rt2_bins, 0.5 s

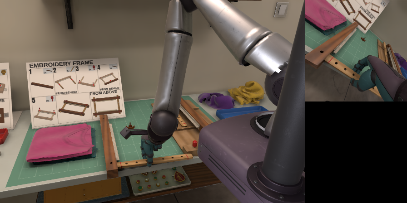R 373 201 23, -1 1 -100, 99 -14 -1, 19, tips 15 29 124, 23 63 125, 6 63 125, -10 43 56, -22 42 51. Base. Camera -244 441 538, 85 -35 -40, -37 -93 2

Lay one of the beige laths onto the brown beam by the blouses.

0 129 134 128 128 128 128 246 128 128 128 128 128 128 128 128 128 128 128 128 128 128 128 128 128 128
